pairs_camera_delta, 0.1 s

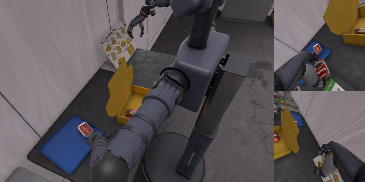R -1 -371 1170, 6 71 70, -98 19 -11, 45, tips 15 17 124, 21 77 125, 4 77 125, -12 77 121, -28 79 109. L -191 286 936, 8 63 77, 65 55 -52, 66, tips 15 -6 125, 21 -87 126, 4 -87 126, -12 -86 122, -28 -84 109. Base. Camera 1759, -3 -68 -73

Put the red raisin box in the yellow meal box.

R: position x=+0 y=+0 z=+0 grip=-1 thumb thumb_x=+0 thumb_y=+0 thumb_z=+0 middle middle_x=+0 middle_y=-1 middle_z=+0 ring ring_x=+0 ring_y=+0 ring_z=+0 | L: position x=+29 y=-13 z=+11 rotation rx=+0.2 ry=+5.8 rz=+6.2 grip=-15 thumb thumb_x=+0 thumb_y=-11 thumb_z=+0 index index_x=+0 index_y=+5 index_z=+0 middle middle_x=+0 middle_y=+4 middle_z=+0 ring ring_x=-1 ring_y=+2 ring_z=+0 | base forward=+0 left=+0 turn_left=+0.0
